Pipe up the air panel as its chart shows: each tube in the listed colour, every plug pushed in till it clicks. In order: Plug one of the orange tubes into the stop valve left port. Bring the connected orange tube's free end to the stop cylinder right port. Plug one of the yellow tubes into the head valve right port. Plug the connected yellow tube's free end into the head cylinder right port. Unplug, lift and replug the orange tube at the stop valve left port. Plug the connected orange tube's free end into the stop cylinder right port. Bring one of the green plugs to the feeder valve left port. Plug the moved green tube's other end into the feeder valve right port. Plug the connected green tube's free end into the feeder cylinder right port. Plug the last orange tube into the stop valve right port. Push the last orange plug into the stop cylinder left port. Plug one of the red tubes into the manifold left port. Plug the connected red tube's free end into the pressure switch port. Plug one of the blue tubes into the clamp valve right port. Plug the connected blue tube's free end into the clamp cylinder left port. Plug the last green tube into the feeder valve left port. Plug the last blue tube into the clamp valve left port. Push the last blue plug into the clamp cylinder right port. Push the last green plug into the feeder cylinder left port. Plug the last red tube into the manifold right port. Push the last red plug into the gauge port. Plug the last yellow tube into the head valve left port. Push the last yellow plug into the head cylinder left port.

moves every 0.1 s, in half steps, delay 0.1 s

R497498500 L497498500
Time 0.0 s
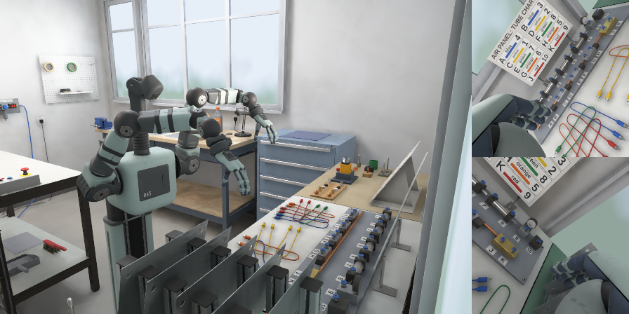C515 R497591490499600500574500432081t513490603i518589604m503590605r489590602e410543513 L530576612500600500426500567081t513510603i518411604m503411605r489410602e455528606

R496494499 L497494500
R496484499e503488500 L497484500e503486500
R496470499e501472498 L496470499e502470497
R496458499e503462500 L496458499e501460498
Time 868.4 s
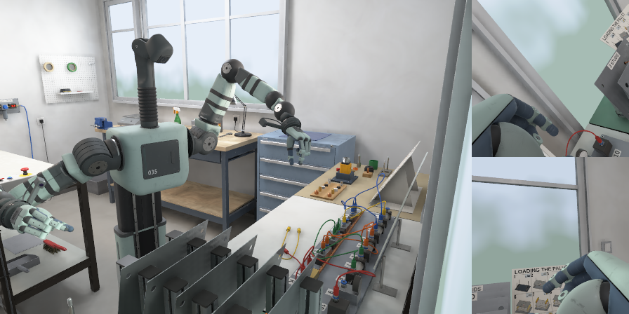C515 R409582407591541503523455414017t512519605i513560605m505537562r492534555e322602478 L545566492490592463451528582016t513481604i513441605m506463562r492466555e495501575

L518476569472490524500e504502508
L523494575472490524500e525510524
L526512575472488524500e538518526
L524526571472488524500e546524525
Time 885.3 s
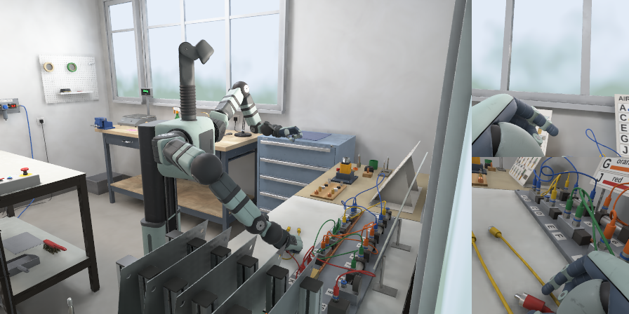C515 R544658514490579561599500516012t513522604i512557605m505537562r492534556e477569472 L573581646530541414411545491016t513481604i513441605m506463562r492466555e504524685

hold
R497500500
hold
Rt500502500i500497500
R497502500t499504500i500494500
R497504500
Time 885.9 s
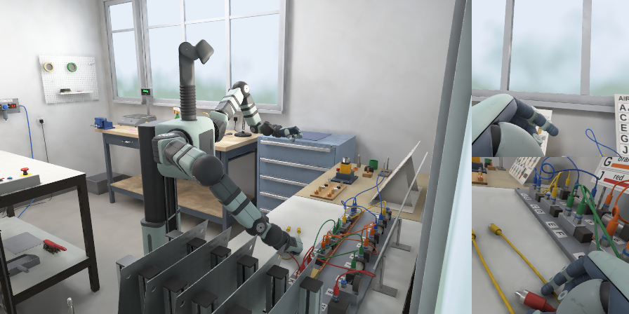C515 R544659514490579561599500516011t513523604i513555606m505537562r492534556e477570472 L573581646530541414411545491016t513481604i513441605m506463562r492466555e504524685

Rt499504500i500494500
R496504499t499505500i501493500
Ri501493500
Rt499502499i500496498
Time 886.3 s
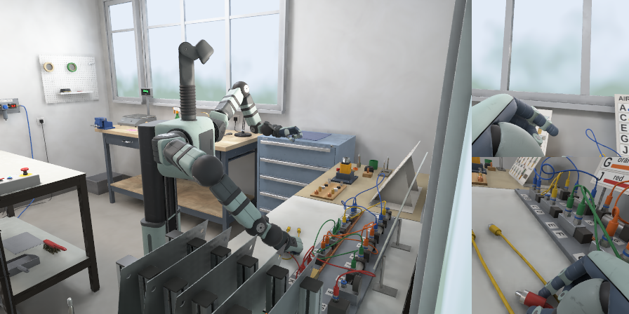C515 R544659514490579561599500516005t514526605i513549607m505537562r492534556e477570472 L573581646530541414411545491016t513481604i513441605m506463562r492466555e504524685

Rt499508497i501490496m500500499r500500499
Rt500515495i502484493m500500497r500500497
Rt501518494i503483493
Ri503483493m500500497
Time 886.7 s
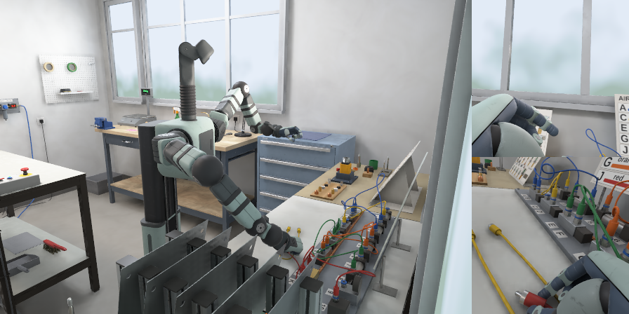C515 R544659514490579561599500516003t514526604i513548606m505537560r492534554e477570472 L573581646530541414411545491016t513481604i513441605m506463562r492466555e504525685

Rm500500497r500500498
Rr500500498
hold
Rt500517494m500500497r500500498
Rt500515495i503485494r500500498
R496504499t500513496i502487495r500500498
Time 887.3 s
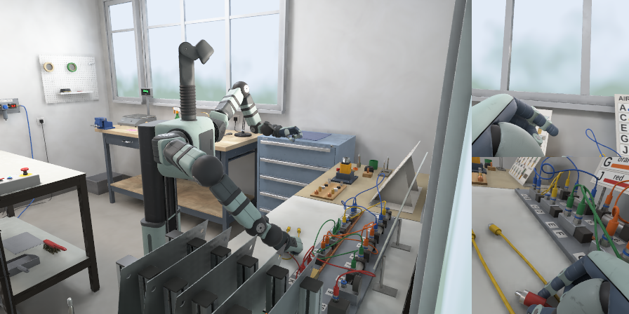C515 R544659514490579561599500516003t514527604i514548606m506537556r492534551e477570472 L573581646530541414411545491016t513481604i513441605m506463562r492466555e504524685

R496506499t499512496i501488495m500500498r500500498
Rt499511497i500488496m500501498r500501498
Rt499510497i501489496
R496506499i502490496
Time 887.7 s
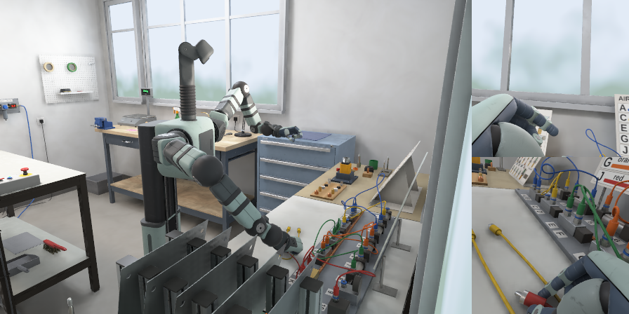C515 R544659514490579561599500517003t514527604i513548606m506538553r492535548e477570472 L573581646530541414411545491016t513481604i513441605m506463562r492466555e504524685

Rt500510497r499501499
Ri502491497
Rt499509498
hold
R496502499
R496500499
R497498500
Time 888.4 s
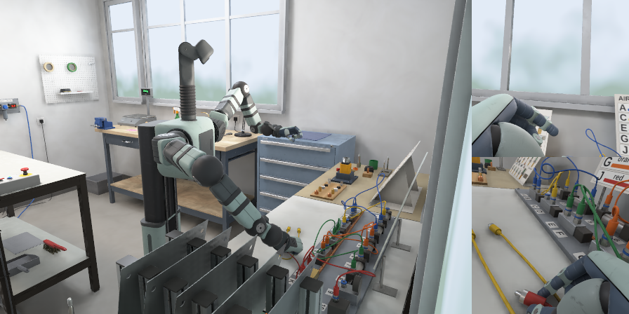C515 R544659514490579561599500517004t514527605i514549606m506538553r491536547e477570472 L573581646530541414411545491016t513481604i513441605m506463562r492466555e504525685

R497496500
R496494499t499506498i500492497
R497492500t500504498i500495498m500499502r500500501
R498488499m500499503r501499502
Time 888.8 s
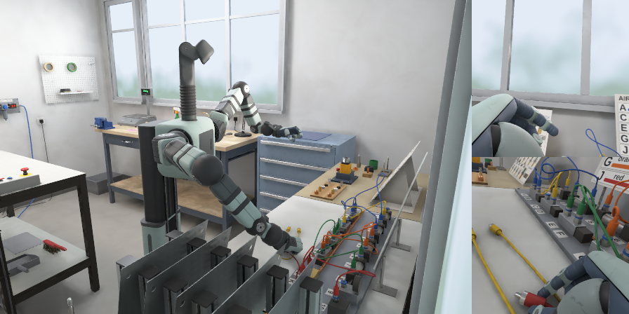C515 R544658514490579561599500516004t513527605i514548606m506538553r491536547e477570472 L573581646530541414411545491016t513481604i513441605m506463562r492466555e504524685

R498486499t502505499m500499503r501499503
Rm500500502
hold
hold
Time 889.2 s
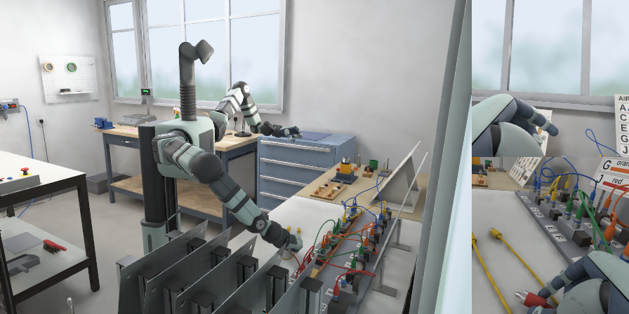C515 R544656514490579561599500516004t514526604i514548605m506537556r492535549e477568472 L573581646530541414411545491016t513481604i513441605m506463562r492466555e504524685

R498482499
R500464497498500499500
R502444491491498496500
R504430485484494491500
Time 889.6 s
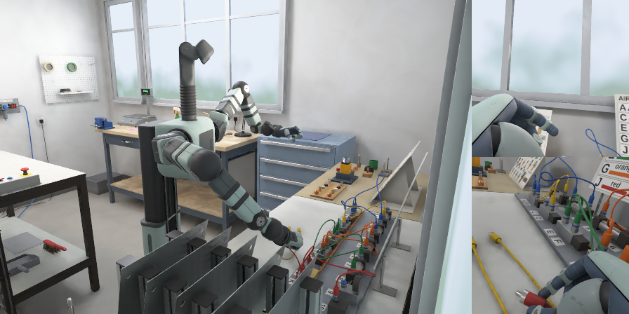C515 R544653514490579560599500516004t514526605i514549605m506537556r492535550e476565471 L574581645530541414411545491016t513481604i513441605m506463562r492466555e504524685

R507424478478490486500
R507424470472488484500
R506424462471488483500e473438502
R504424458471486483500e472444504
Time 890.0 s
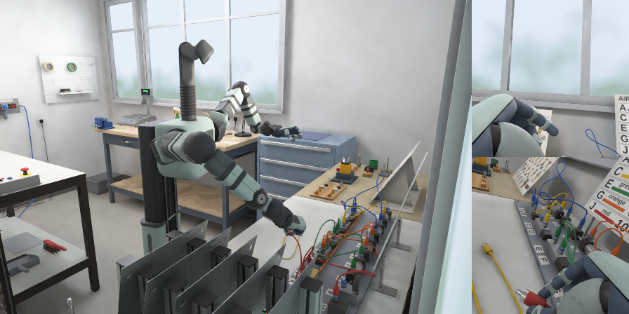C515 R546637509495588546597494523004t514526605i514549605m506537556r492535550e472551471 L573581646530541414411545491016t513481604i513441605m506463562r492466555e504524685

R504428455469486484500e472446507
R505430451468488483500
R507434445469488481500
R509442442471486483500
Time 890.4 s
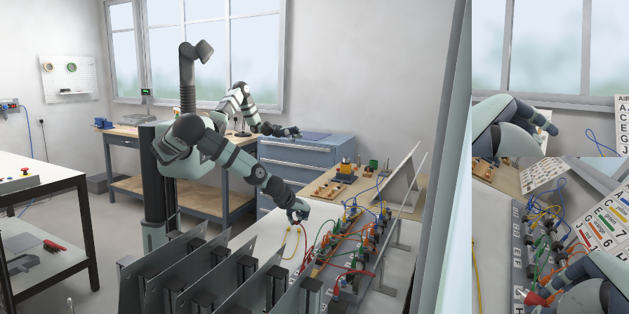C515 R548622498504597524593488535004t514526605i514548605m506537556r492535550e465539472 L573581646530541414411545491016t513481604i513441605m506463562r492466555e504524685

R514450435471486483500
R519458432469488481500
R524468433469488481500
R525476434471488483500
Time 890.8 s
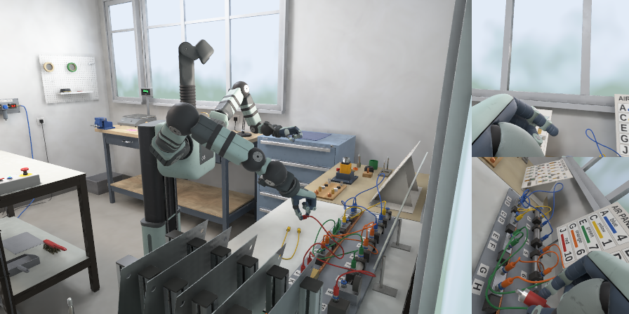C515 R552611483516599503587485547004t514526605i514548605m506537556r492535550e461533474 L573581646530541414411545491016t513481604i513441605m506463562r492466555e504524685

R529486436471488483500
R533492437469488481500t500507498m500500501r500500501
R536498440469488481500t500508498i501494499
R537502442469488481500i501493498m500500499r500500499
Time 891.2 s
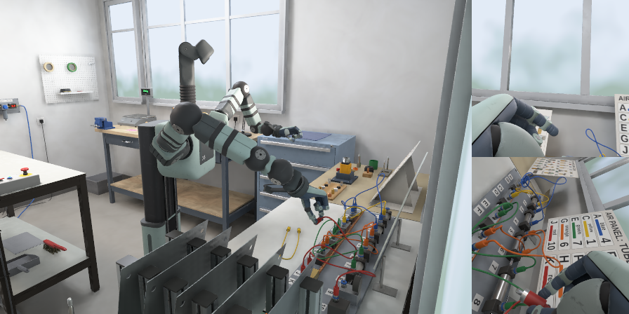C515 R560607467532593480579486560004t514526605i514549606m506537557r492535550e466535475 L573581646530541414411545491016t513481604i513441605m506463562r492466555e504524685

R537508445469488481500t500509497i501491497m500500498
R537516448469488481500i501490496r500500498
R532530454471488483500i501491497m500500498r500501498
R526546462471488483500m500500498
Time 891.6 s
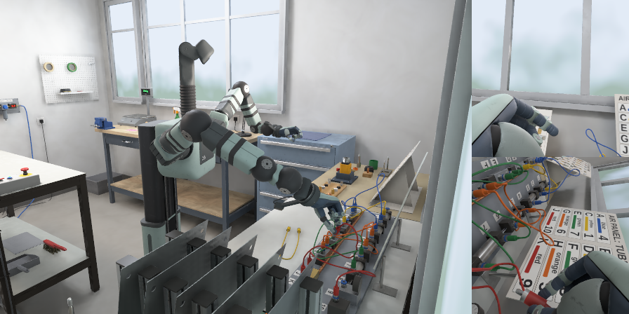C515 R568609456544583465572490569003t514527604i513548606m506537555r492535549e471540475 L573581646530541414411545491016t513481604i513441605m506463562r492466555e504524685

R514562478471488483500
R504574495471488483500
R498576503478492486500t500508498i501492498
R496570502487494490500t500505499i501495499m500500501
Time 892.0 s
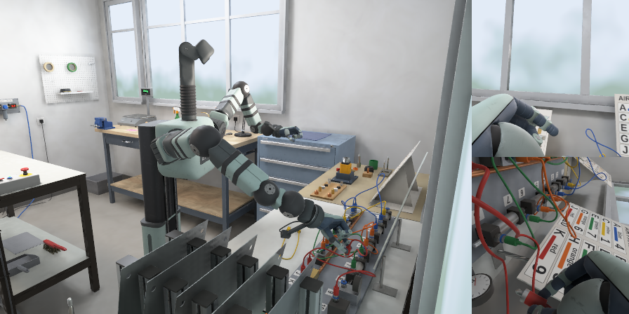C515 R573622450558567454564498577003t514527604i513549606m506537553r492536548e477550474 L573581645530541414411545491016t513481604i513441605m506463562r492466555e504524685

R497552500494498495500m500500502r500499501
R497532500497500498500r500499502e502532497
R497514500m500500502e498520496
Re503510500
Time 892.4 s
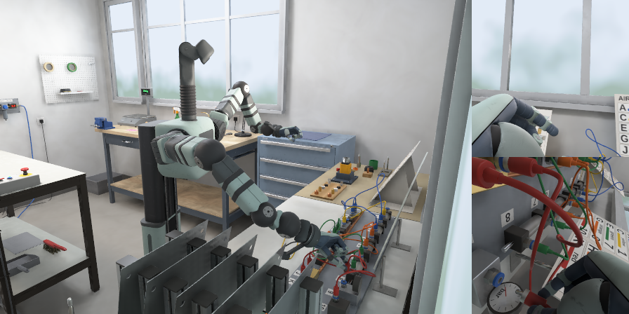C515 R573634450562561451562500578004t514527604i513549606m506537555r492535548e479560474 L573581645530541414411545491016t513481604i513441605m506463562r492466555e504524685

hold
hold
hold
R498506503501500496500
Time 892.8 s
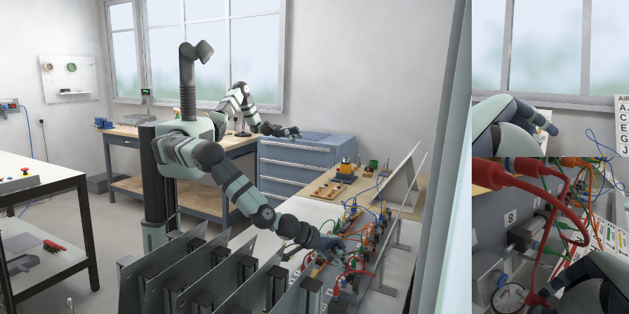C515 R573634450562561451562500578004t514527604i513549606m506537556r492535549e479560474 L573581646530541414411545491016t513481604i513441605m506463562r492466555e504524685

R496514505500500493500
R495516504500500490500
R496514502500500490500m500500501r500500501
R496512502
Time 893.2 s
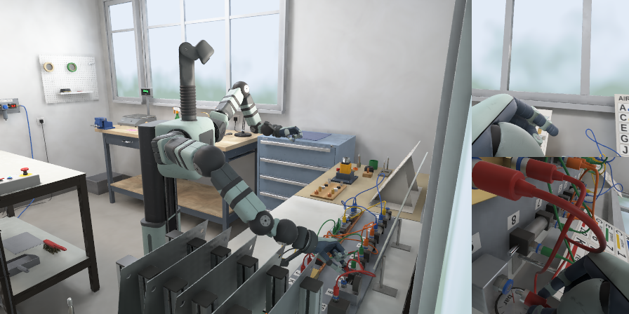C515 R573637451565558451562497578004t514527604i513549606m506537556r492535549e479563473 L573581645530541414411545491016t513481604i513441605m506463562r492466555e504524685

R497508500
R499504502
R499504502
R497502500
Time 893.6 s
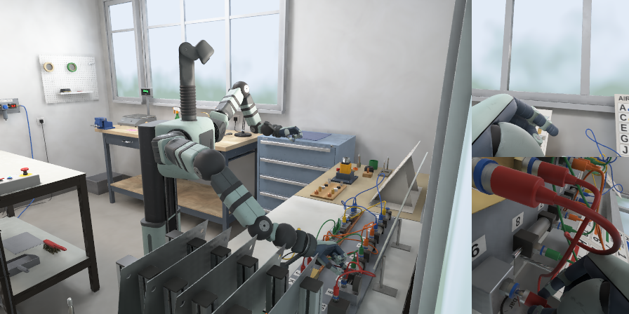C515 R573639451566557451562496578004t513527604i513549606m506537557r492535550e479566473 L573581646530541414411545491016t513481604i513441605m506463562r492466555e504524685

hold
hold
Rt502505499
hold
R494502501t503506499i501493498
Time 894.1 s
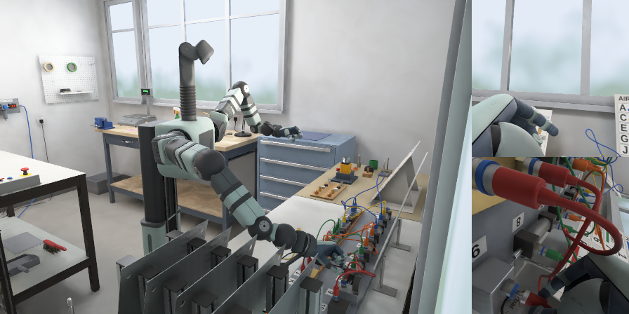C515 R573639451566557451562496578004t513527604i513549606m506537557r492535550e479566473 L573581646530541414411545491016t513481604i513441605m506463562r492466555e504525685

R492502501t503507498i501492497m500500499r500500499
R492500501t503508498i501491497m500500498
R492500501t502509498r500501498
Rt502510497m500500498
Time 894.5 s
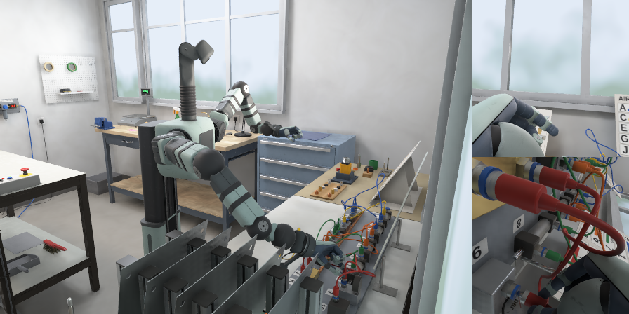C515 R572639451566557451562496578004t514527605i513548606m506537556r492535550e478566473 L573581646530541414411545491016t513481604i513441605m506463562r492466555e504525685

Rm500500498r500501498
Rt502509497i502491497
hold
Rt502511496i502487495
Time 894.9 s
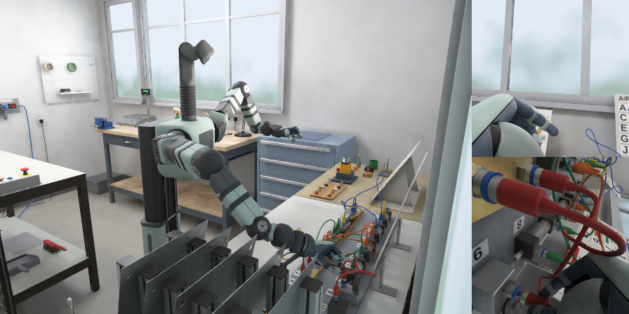C515 R572639451566557451562496578003t514527604i513549606m506537554r492536548e478565473 L573581646530541414411545491016t513481604i513441605m506463562r492466555e504525685

R498502499t503520492i504479490r500500501
R501502498t504528487i506472485
R500502500r499500500
hold
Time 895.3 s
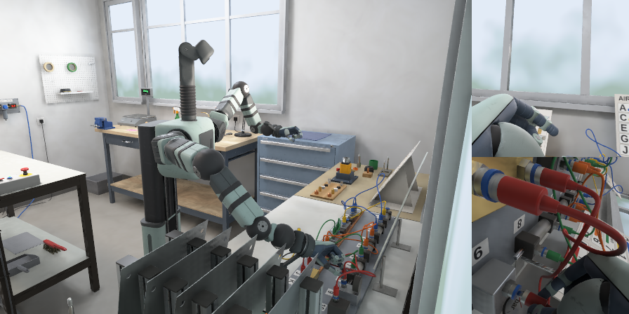C515 R572639451566557451562496578002t514528604i513547605m506537554r492536548e478566473 L573581646530541414411545491016t513481604i513441605m506463562r492466555e504525685

Rm500500499r500500499
hold
hold
R498506499501500498500
R497510498502500497500
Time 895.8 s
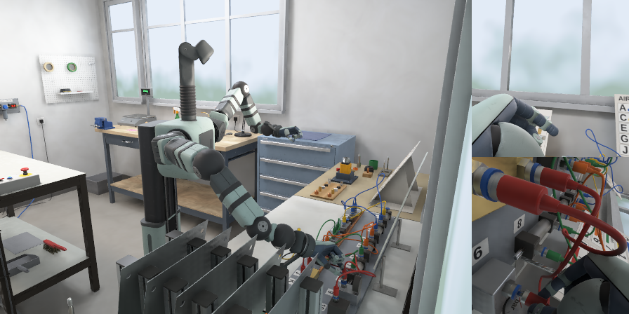C515 R572639451566557451562496578002t514528604i513548605m506537553r492536547e478566473 L573581646530541414411545491016t513481604i513441605m506463562r492466555e504525685

R497512498505500496500
R495514496
R495514496503500500500t503528487i506471484
hold
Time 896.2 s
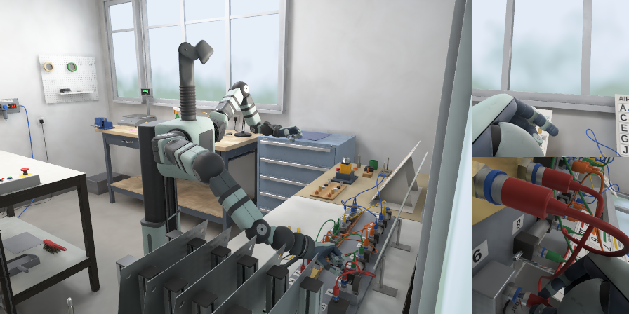C515 R572640452567556452562492578002t512528604i513548606m506537553r492536547e478569473 L573581646530541414411545491016t513481604i513441605m506463562r492466555e504525685

hold
R495508494
hold
R493512492503500500500
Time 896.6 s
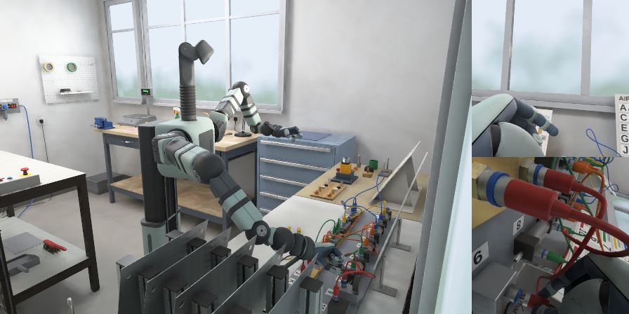C515 R572640452567556452562492578001t510529604i513548606m506537553r492536547e478569473 L573581646530541414411545491016t513481604i513441605m506463562r492466555e504525685

R492516491504500498500
R492520491504500498500
R491524488504500498500
hold
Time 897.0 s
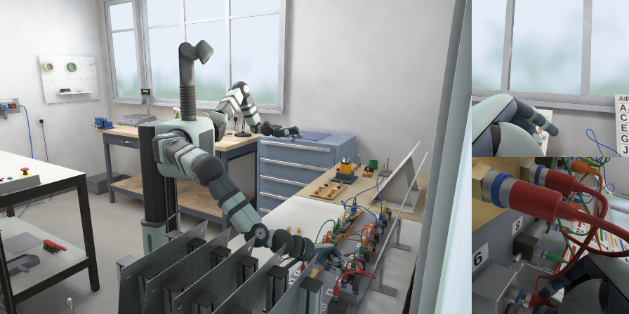C515 R572641452569556454561489578001t509530603i513549606m506537553r492536547e478571473 L573581646530541414411545491016t513481604i513441605m506463562r492466555e504524685

hold
hold
R490520490504500501500
R490522490507500498500
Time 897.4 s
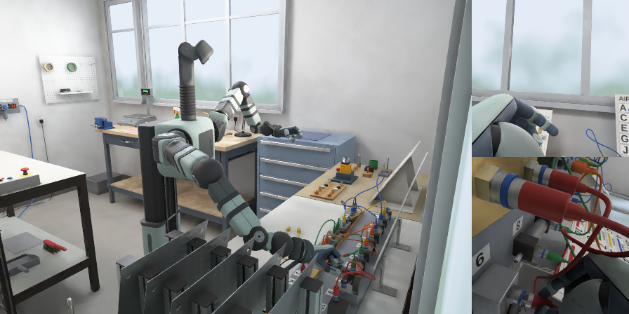C515 R572641451570555455561487578000t507530603i513549606m506537553r492536547e478573473 L573581646530541414411545491016t513481604i513441605m506463562r492466555e504525685

R488522489507502498500
R488524489506502499500
R490522487504502501500
hold
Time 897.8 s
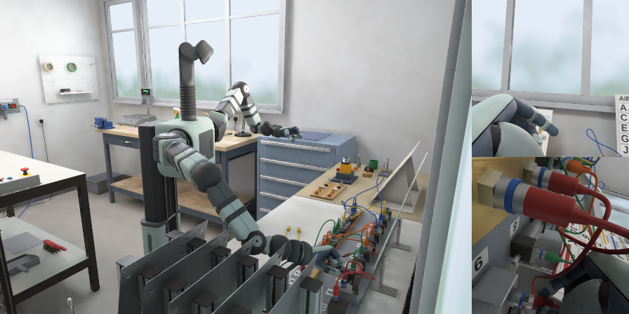C515 R572642452572554457560481577000t505531602i513549606m506537553r492536547e477576472 L573581646530541414411545491016t513481604i513441605m506463562r492466555e504524685

hold
Ri506468483
hold
R493514492t510522491i506471485m500500501
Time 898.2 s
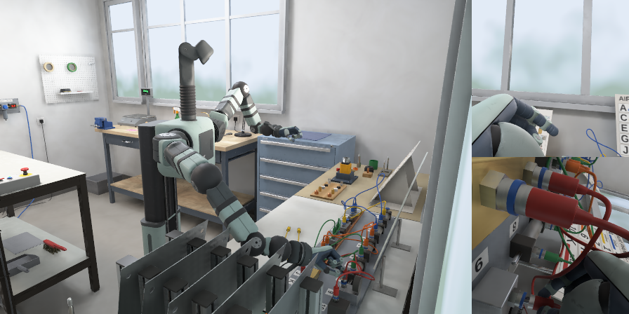C515 R572642452572555458560480577000t505532602i513549606m506537553r492536547e477577472 L573581646530541414411545491016t513481604i513441605m506463562r492466555e504524685

R497502498t509510497i503484493m500500503r500499503
R497496500t508496501i500500498m499499508r500500505
R497498500t507491502i499507499m499500506r500498507
R497500500t506491502i498507499m500500505r500498506
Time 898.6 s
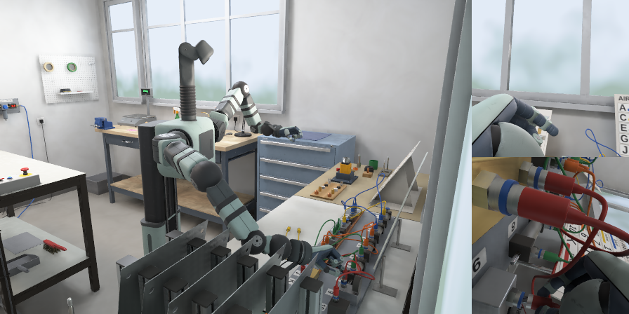C515 R572641452571556457561480577002t509529603i514551606m505536558r492536551e476574472 L574581645530541414411545491016t513481604i513441605m506463562r492466555e504524685

Rt504492501i498507499m500500503
Rt501497500i499503500m500500502
Rt499500500i500500501
Ri500499501m500500501
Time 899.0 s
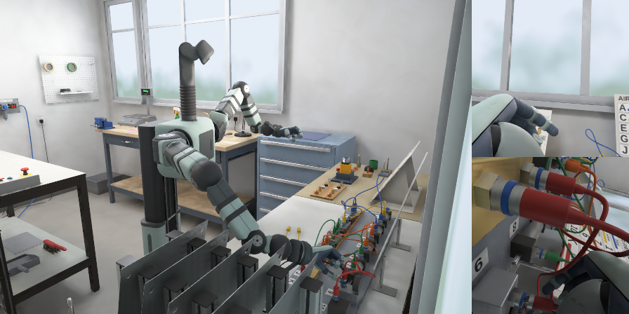C515 R572642452571556457561481577013t514521604i512557605m505537562r492533556e477574472 L573581645530541414411545491016t513481604i513441605m506463562r492466555e504524685

hold
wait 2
R498496499
R500492497
R500490497
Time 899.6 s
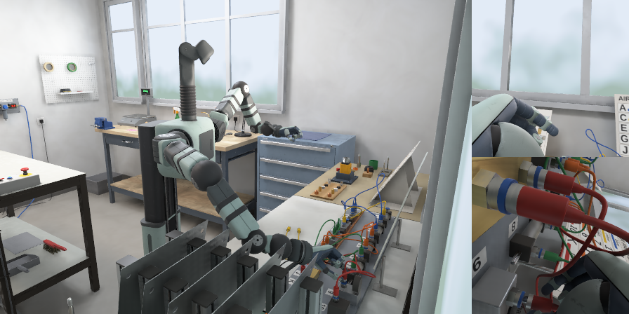C515 R572641451571556457561481577012t512522605i513557606m505537562r492533556e477574472 L573581645530541414411545491016t513481604i513441605m506463562r492466555e504524685

R498492499
hold
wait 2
Rt500504500i500495500
Rt500505500i500494500
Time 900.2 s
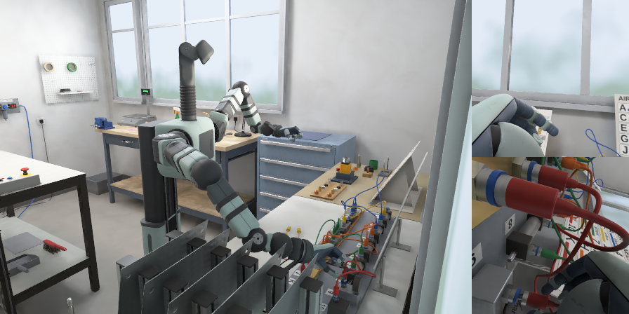C515 R572640451571556457561481577012t512522605i513557606m505537562r492533556e477573472 L573581645530541414411545491016t513481604i513441605m506463562r492466555e504524685

Rt500505500i500493500
Rt500505500i501493500
Rt500505500i500496500
Rt501504499i501494498m500500499
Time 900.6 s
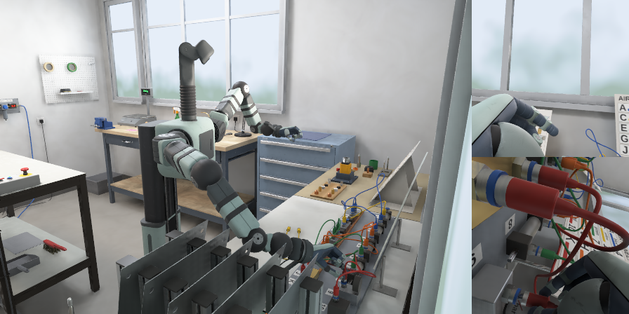C515 R572640451571556457561481577005t512526605i513551606m505537563r492533556e477573472 L573581645530541414411545491016t513481604i513441605m506463562r492466555e504524685

Rt501508497i502490496m500500498r500500498
Rt501510496i502488495m500500497
Ri502490496r500500497
Rt501512497i501489497m500500497
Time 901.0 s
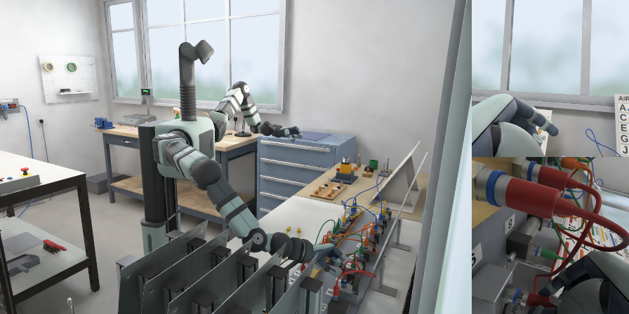C515 R572640451571556457561481577003t512527605i513549605m505537561r492533554e477573472 L573581645530541414411545491016t513481604i513441605m506463562r492466555e504524685

Rr500500498
Ri502489497m500500497r500500498
hold
Ri502489496m500500497r500500498
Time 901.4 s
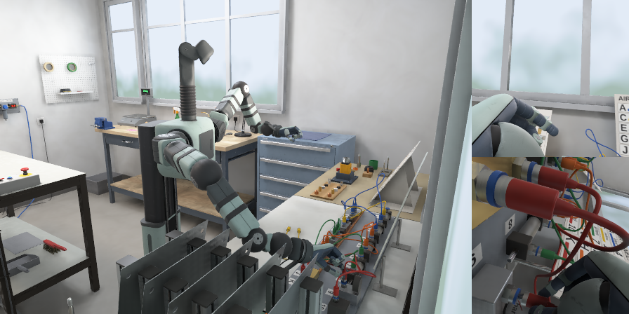C515 R572640451571556457561481577003t512527605i513549606m505537557r492533551e477573472 L573581645530541414411545491016t513481604i513441605m506463562r492466555e504525685

hold
Rt502511497m500500498r500500498
Rm500500498r500501498
Rt503519493i503482492m500501499
Rt504528487i505473486r500501499
Rt505530486i506472485r500501499
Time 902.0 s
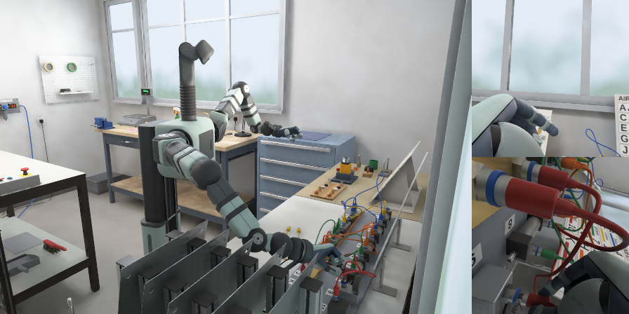C515 R572640451571556457561481577003t512528605i514548606m505537554r492534548e477573472 L573581646530541414411545491016t513481604i513441605m506463562r492466555e504525685

Ri505471484m500500499
Rr500501499
Rt505530486
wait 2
R498504499501498498500
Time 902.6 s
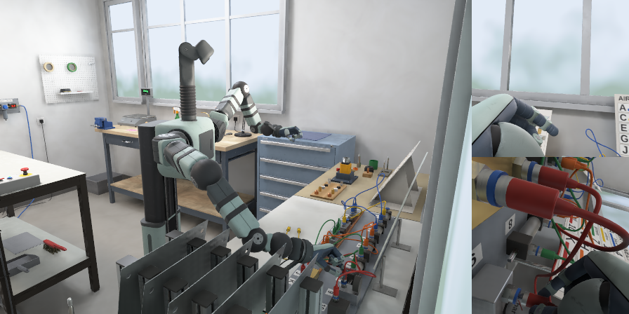C515 R572640451571556457561481577002t512528605i514548606m506538553r492536547e477573472 L573581645530541414411545491016t513481604i513441605m506463562r492466555e504525685

R497508498504498498500
R494512498505500496500
R494514495505502496500
Rt509529486
